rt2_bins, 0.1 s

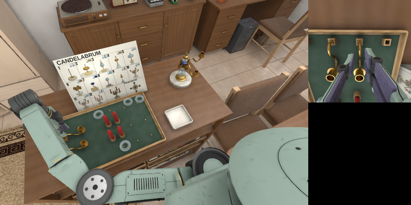R 608 508 92, 0 0 -100, 100 9 0, 21. Base. Camera 211 206 763, 52 -19 -83, -32 -95 2

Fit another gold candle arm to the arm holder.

0 128 128 123 128 128 128 210 128 128 128
